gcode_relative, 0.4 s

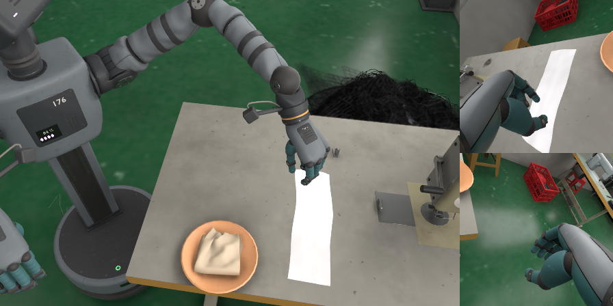R 410 -160 143, 0 0 -100, 100 0 0, 28, tips 15 25 124, 21 68 125, 4 68 125, -12 68 122, -28 71 109. L 530 392 103, 0 -1 -100, -100 4 -1, 14, tips 15 -26 125, 15 -67 125, 7 -43 74, -10 -41 66, -22 -39 60. Camera 828 -33 782, -51 38 -77, 60 80 1

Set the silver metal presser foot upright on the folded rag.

T1 G91 G1 X0.0 Y0.0 Z0.0 A0.0 B0.0 C0.0 S28.2
T2 G91 G1 X-13.2 Y71.6 Z-2.7 A0.0 B0.1 C15.2 S14.1
